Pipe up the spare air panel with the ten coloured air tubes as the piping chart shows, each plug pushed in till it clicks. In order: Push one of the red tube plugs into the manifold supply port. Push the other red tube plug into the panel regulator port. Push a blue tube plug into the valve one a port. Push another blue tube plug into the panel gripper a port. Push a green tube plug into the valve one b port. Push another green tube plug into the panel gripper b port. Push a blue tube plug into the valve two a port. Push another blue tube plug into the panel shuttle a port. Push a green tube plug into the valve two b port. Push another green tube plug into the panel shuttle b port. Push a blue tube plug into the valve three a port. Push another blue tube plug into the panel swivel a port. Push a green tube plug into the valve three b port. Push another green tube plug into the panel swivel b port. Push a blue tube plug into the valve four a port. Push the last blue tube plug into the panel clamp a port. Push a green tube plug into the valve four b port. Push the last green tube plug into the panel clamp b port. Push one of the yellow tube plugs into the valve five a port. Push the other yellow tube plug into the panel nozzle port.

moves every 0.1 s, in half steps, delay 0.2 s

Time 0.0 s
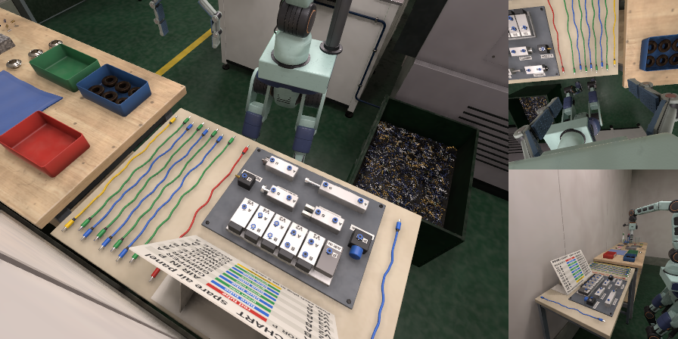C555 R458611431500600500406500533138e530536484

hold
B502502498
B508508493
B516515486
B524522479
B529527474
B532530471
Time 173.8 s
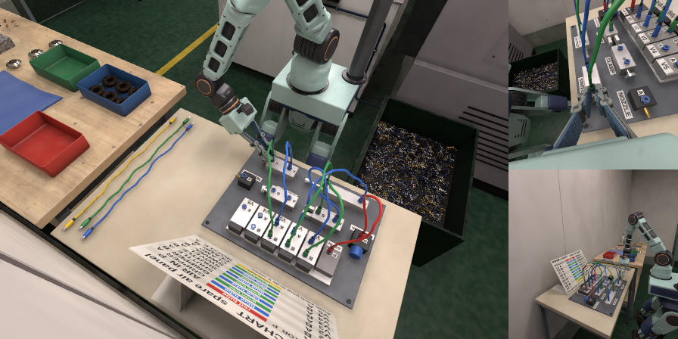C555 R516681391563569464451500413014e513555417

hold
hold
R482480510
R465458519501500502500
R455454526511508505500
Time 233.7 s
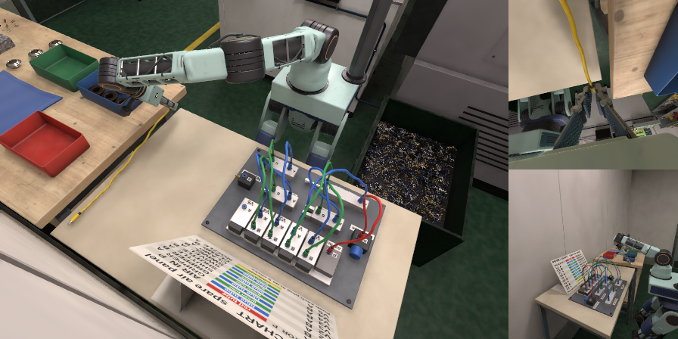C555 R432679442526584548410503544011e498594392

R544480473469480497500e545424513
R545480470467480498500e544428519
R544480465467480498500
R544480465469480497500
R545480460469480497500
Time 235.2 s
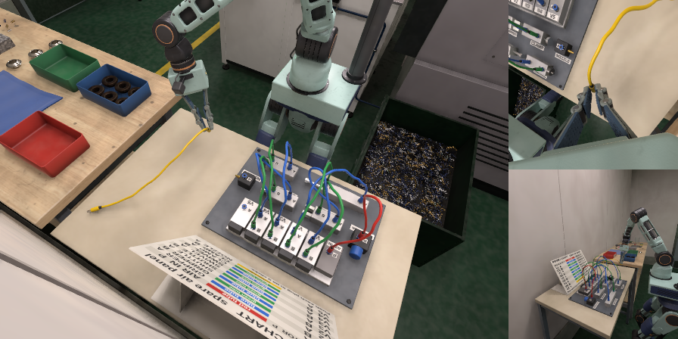C555 R469664401525594476405519475011e526549417

R541494417467482498500
R539496411466482496500
R541500407466480496500
R541502403467480498500
R544504400470482498500e490518475
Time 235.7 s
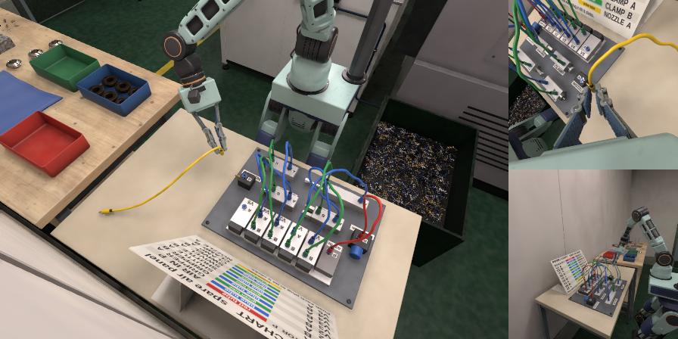C555 R482663375535581452413509452011e525549419

R543512406474486498500e493520468
R541520414480490499500e495522467
R538532428487494499500
R535540445
R522540468
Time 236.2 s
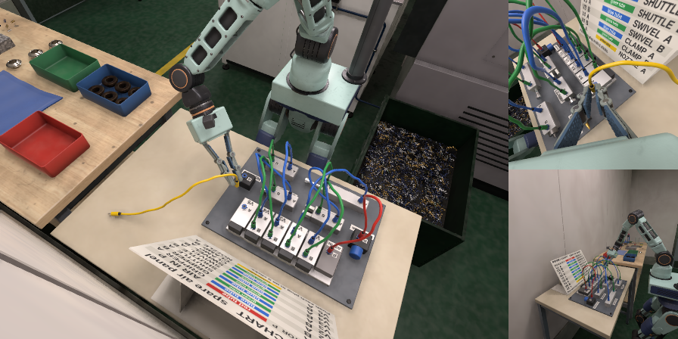C555 R492667354541571443419501442011e523554411

R508530487
R499516498
hold
hold
hold
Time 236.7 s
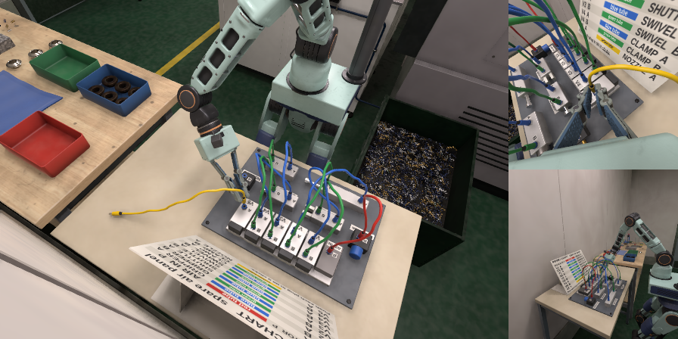C555 R495673349541571443418501442011e522557407

R500510500497500499500
R500520500494498499500
R501528497494500499500
R501528497497500499500
R500530500
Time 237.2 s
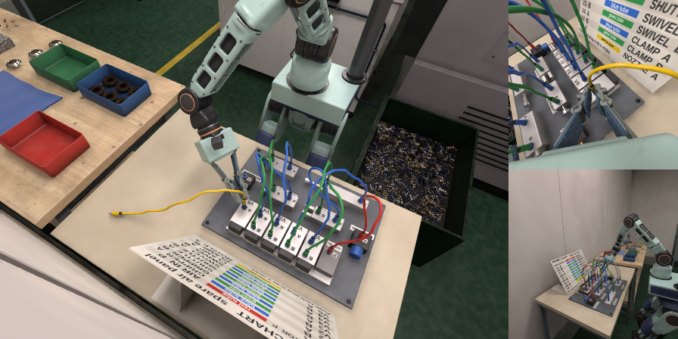C555 R495677349542569441419499442011e519560405

R499530498
R499528498
R499518498
R497508499
R498498501
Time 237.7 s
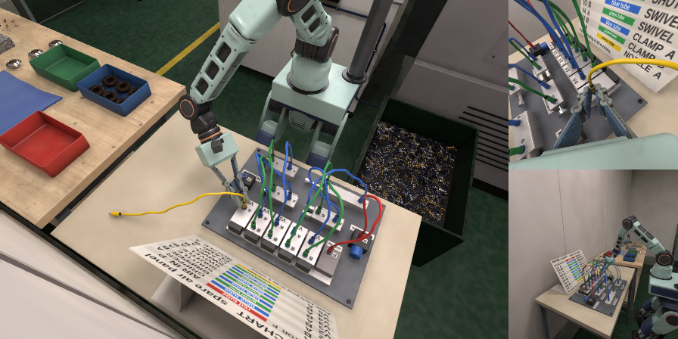C555 R495679349543567440419499441011e516563404

R498496501
hold
hold
hold
R498496501500500500514
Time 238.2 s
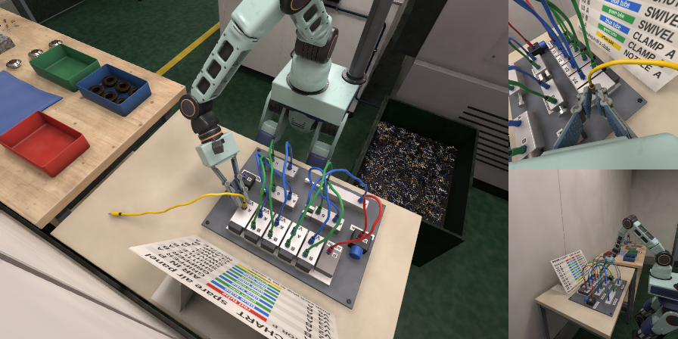C555 R495679349542569441419500442011e518561404

R498496501500500500511
hold
R500500500
hold
hold
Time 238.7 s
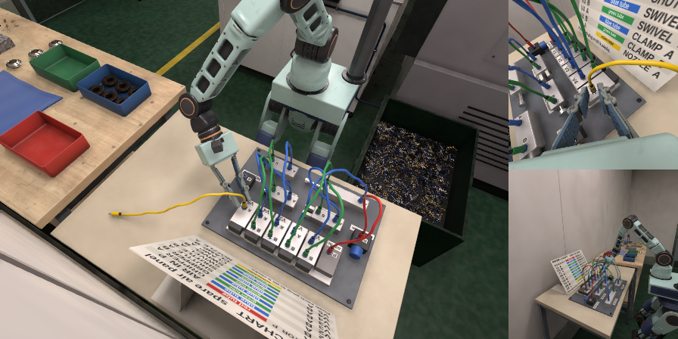C555 R495679349542569441419500442022e518561405

R488480515e504492507
R473462528501498502500
R457454526505494511500
R442460517511488519500
R437470504514482524500
R436480495515480529500
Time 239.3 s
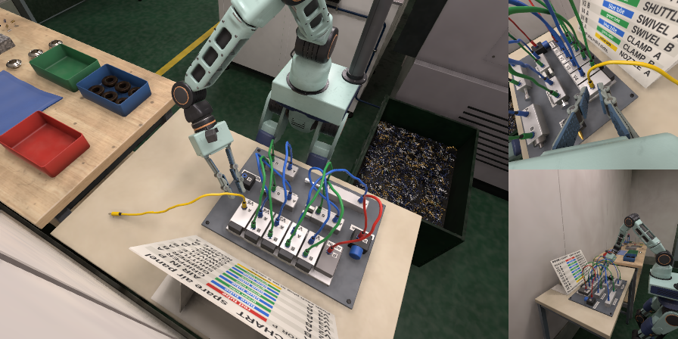C555 R486670354539574446422496438022e520557409

R438484491515482529500
R440484490515482529500e515508480
R438486491516482530500e514512478
R438488491516480530500e511512481
R438490494515482529500e507514478
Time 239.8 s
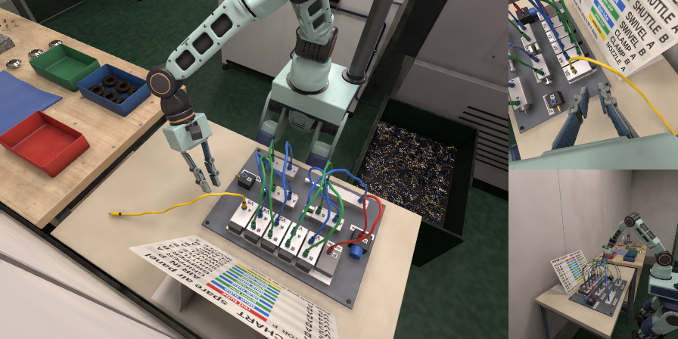C555 R471666353528588461435488425022e523558405

R438494494515482529500e506518477
R436498490513482530500e505522475
R434500489513482530500
R430500489516482530500
R434500491515482529500
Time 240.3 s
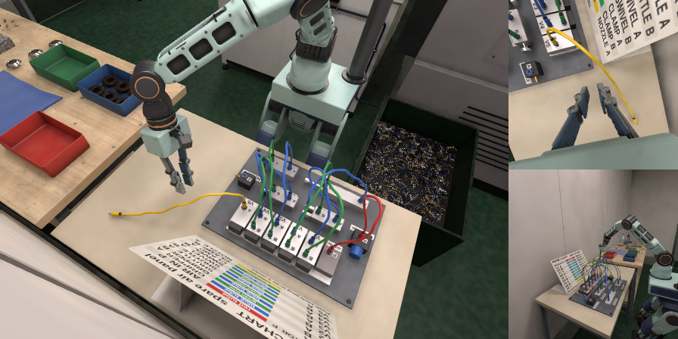C555 R452664350505598479456484412022e524564398

R442500493512484525500
R459498496509488520500
R479498497
R493500500501498504500
hold
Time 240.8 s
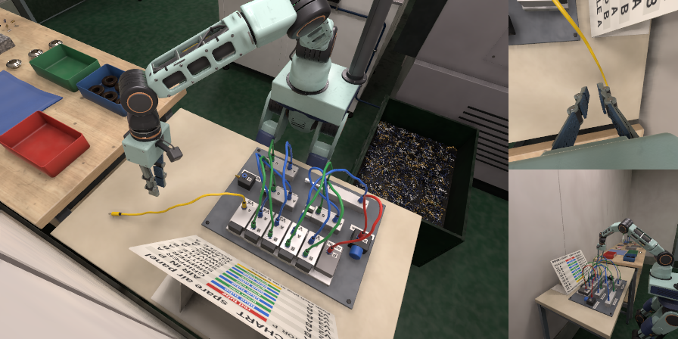C555 R439664349489599489470486406022e524569394

hold
R482510498506500508500
R461520495511500517500
R442530489516498523500
R429534485518498527500e495566457
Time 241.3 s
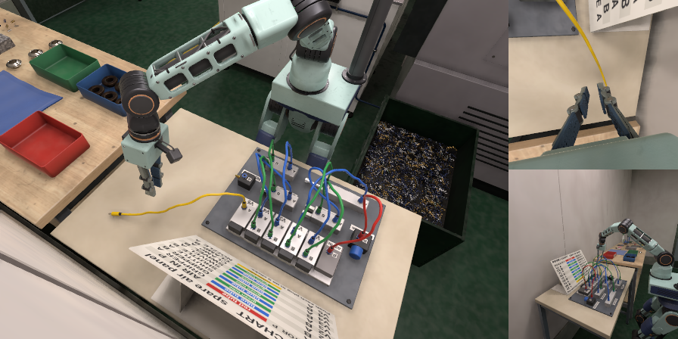C555 R435666349482598493471488405022e523572391

R423536487519498528500e493578454
R422538485518498531500
R422540488517498529500
R428544490514500524500
R449544496508500516500
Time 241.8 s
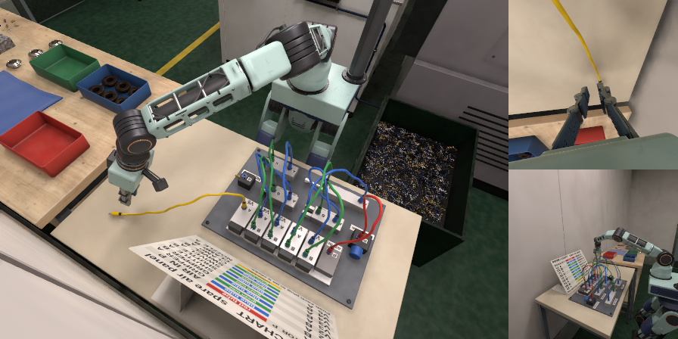C555 R416675345460591508475497403022e519593381

R471542500
R488526501501500504500
hold
R501500502
hold
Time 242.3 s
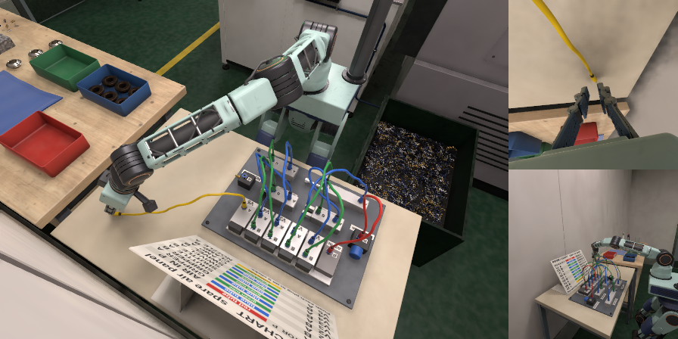C555 R407685345451586513475500403022e516603379

R500502500500498500500
R499508496499494498500
R498516494499488498500
R495524496500486500500
R495530496500488500500
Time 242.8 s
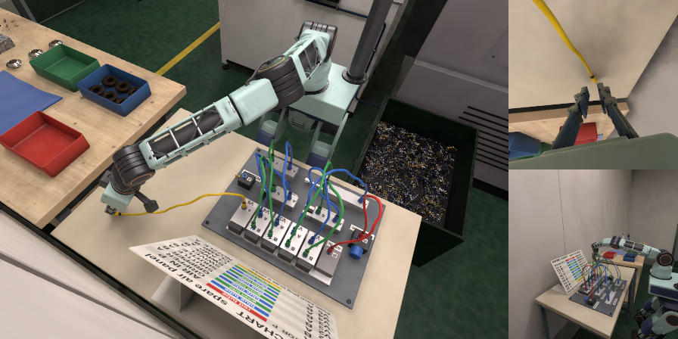C555 R407686344451587511478500403022e515602379

R496530498499492498500
R496524501
R498514501500498500500
R500506500
hold
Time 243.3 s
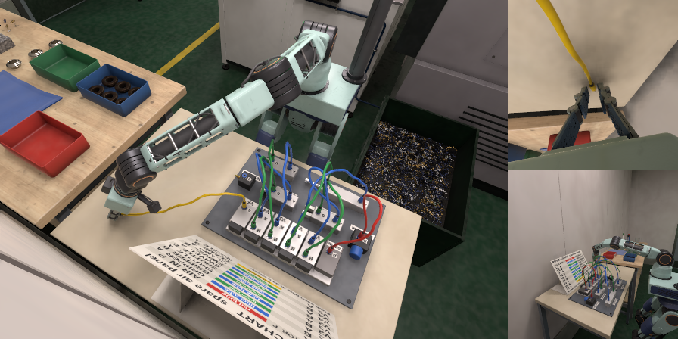C555 R406693344451587507485500401022e514604379

R500500500500500500478
hold
hold
hold
hold
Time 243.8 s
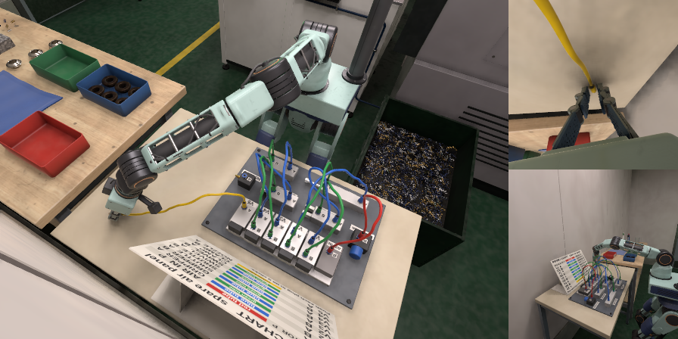C555 R406693344451587507486500401012e514604379

hold
hold
hold
R501482502499500498500
R501462502498502497500e502480506
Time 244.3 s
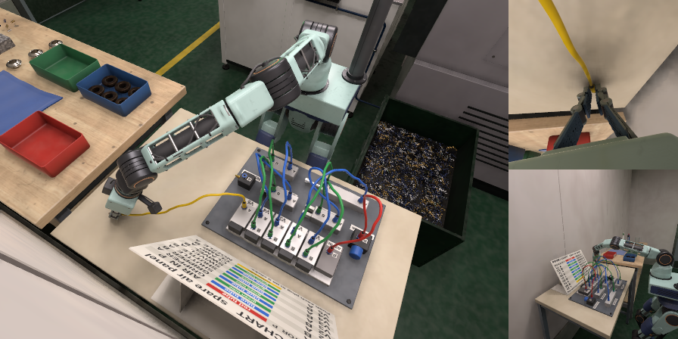C555 R406693344451587507486500401011e514604379

R505444504495504489500e490472514
R509438503495504482500
R509446506495504482500
R508462504495504486500
R504480502497502492500
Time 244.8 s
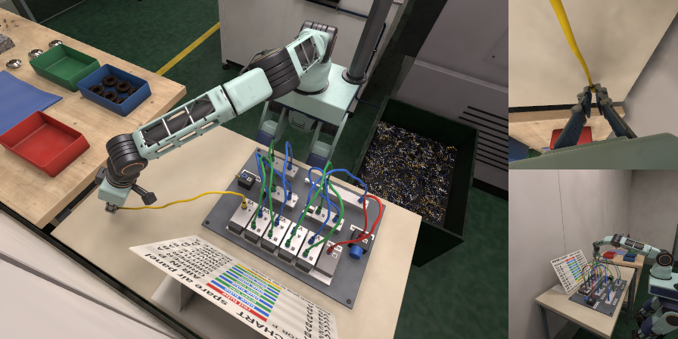C555 R407680345461592505483498401011e511596384

hold
hold
hold
R518492509496502491500
R538484518494504480500
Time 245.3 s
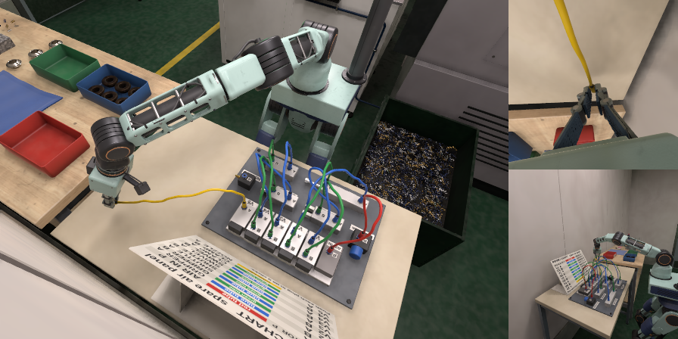C555 R408677345464593504482497402011e509595385

R556476525492506474500
R565476529492508470500
R569476531489510466500
R568476533488510465500e496458529
R568478536491508465500
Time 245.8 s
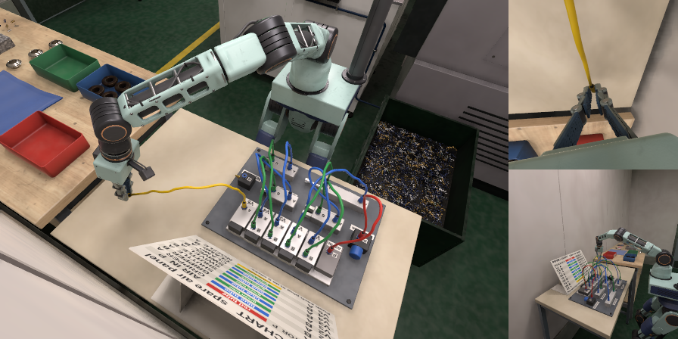C555 R421672350483599498476494403011e510582391

R570482535491508465500
R567484532488508465500
R567486532488508465500
R569488531491508465500
R572490531491508465500e494480523
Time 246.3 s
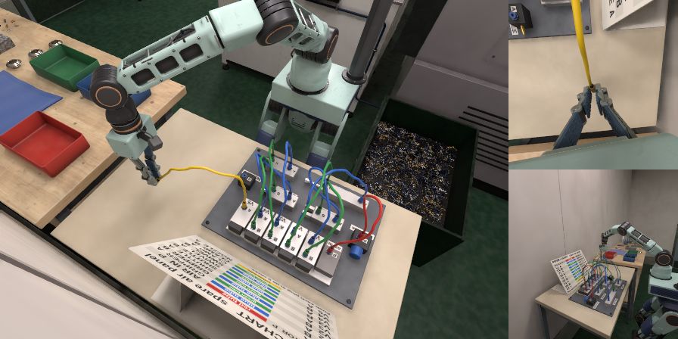C555 R439667359514598487466493406011e508572400

R576490538488508465500e497478524
R581492542488508465500
R588498542489508466500
R592502544490506468500
R596506542492506470500
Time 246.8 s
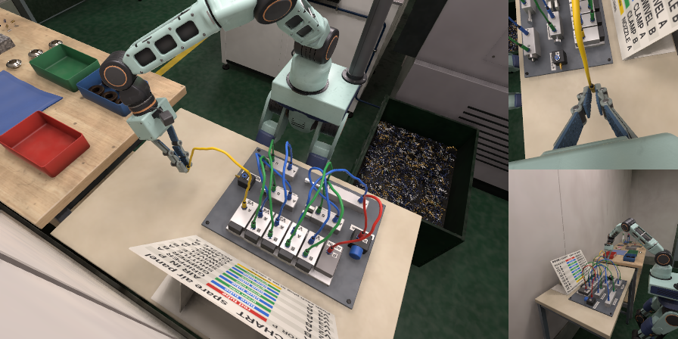C555 R460664369541588475457495410011e509565407

R593508538493506471500e506484516
R590514526493504476500e509488506
R584522511495504482500
R569532492
R548536482
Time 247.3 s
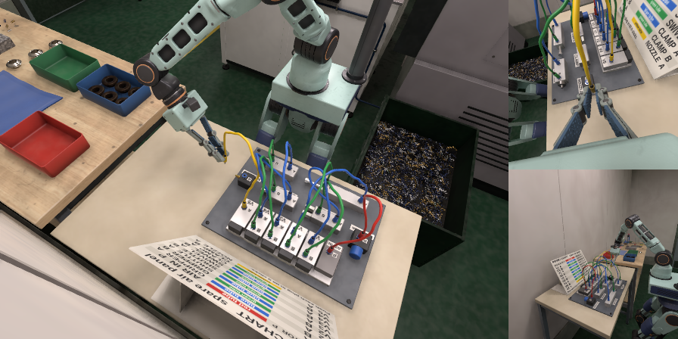C555 R485666378559573465451499413011e511559412

R528536484502498499500
R513530494
R503516498
hold
R500500500
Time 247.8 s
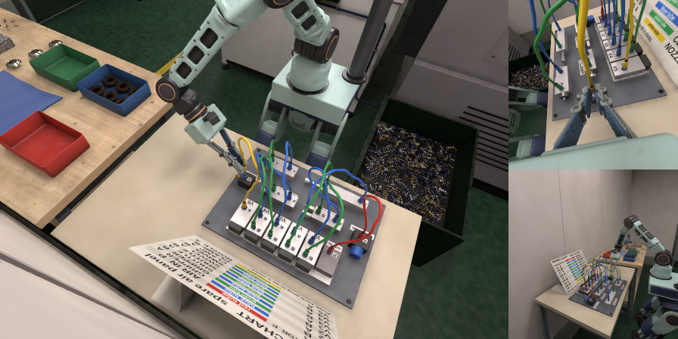C555 R495675375562571465451500413011e511562409

hold
hold
hold
hold
R499510503
R499522503
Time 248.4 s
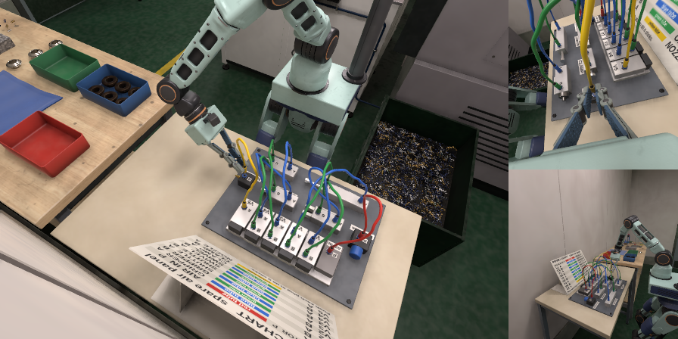C555 R495675375561571465451500413011e511561409

R499528503
R499528503e491520487
R499530503
R502532503
R502528503
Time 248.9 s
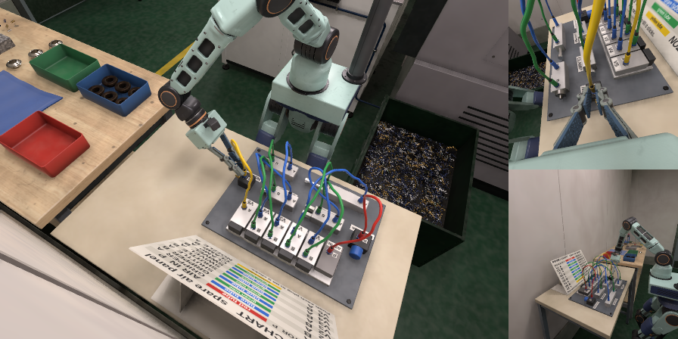C555 R494680375562570464451499413011e508566406

R502522503
R502512503505500504500
R502502503
R502500503
hold
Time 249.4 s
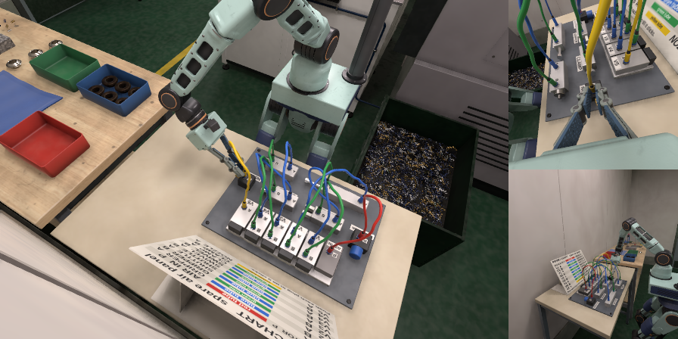C555 R495681375562570464450499413011e508566407

hold
R501500504502500499514
R501500504502500499511
hold
hold
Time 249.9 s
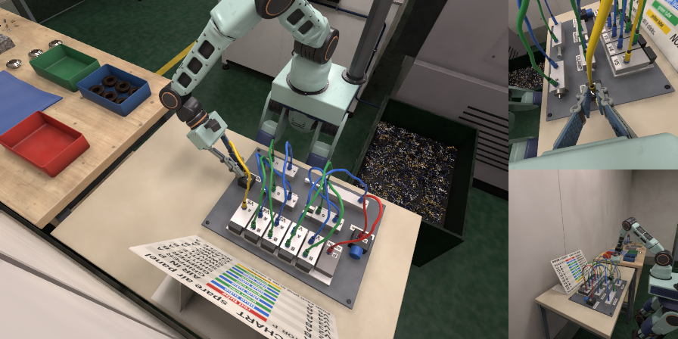C555 R495681376562570465450500413022e508565407

hold
hold
R486482507
R470464516
R455450526
R445448530e491492518
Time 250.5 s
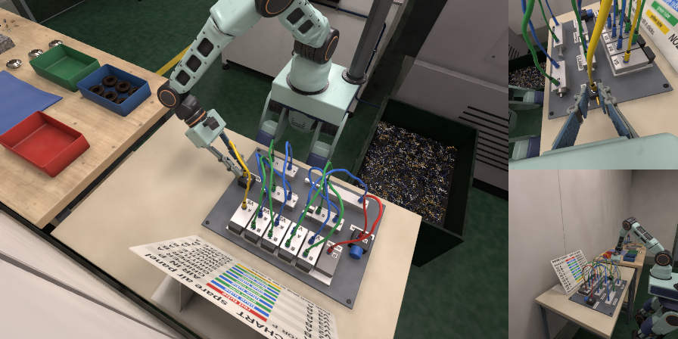C555 R490676378562570465450500413022e508564409

R437452535e482500517
R431456541500498500500e472506519
R426456545e467508522
R427456542
R440464533
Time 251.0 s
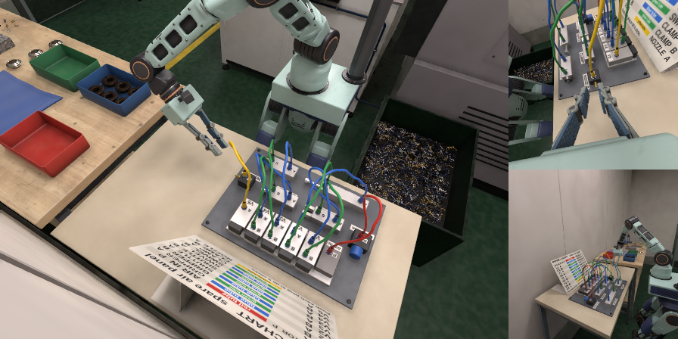C555 R474664387561571465451500413022e503563414

R456472525e472502531
R477484513e483498526
hold
R501500497
hold
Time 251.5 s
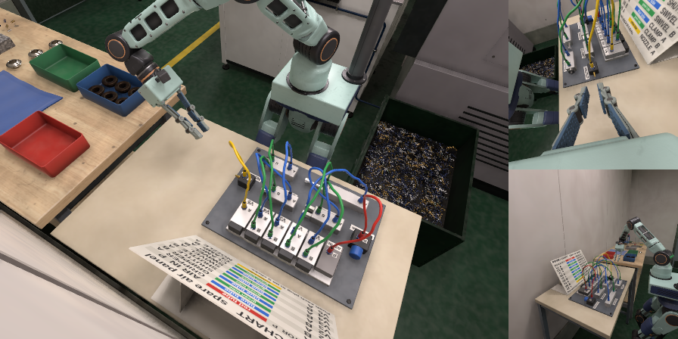C555 R464657393562571465451500413022e497564420

hold
hold
hold
hold
hold
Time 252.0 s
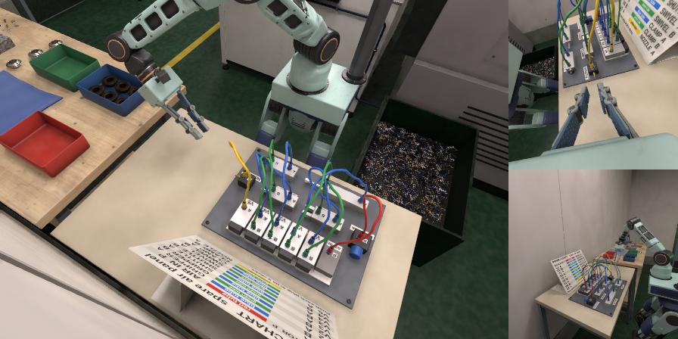C555 R464657393562571465451500413022e497564420

hold
hold
hold
hold
hold
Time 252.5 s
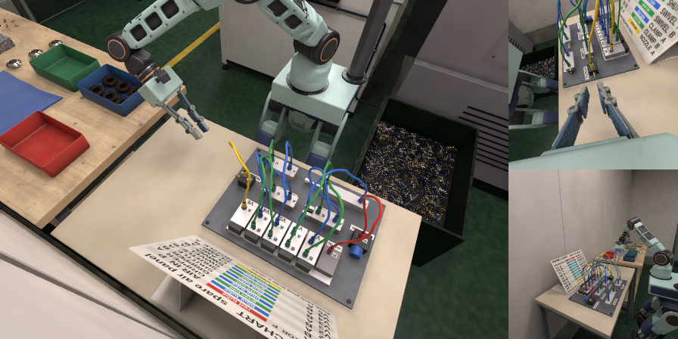C555 R464657393562571465451500413022e497564420

done
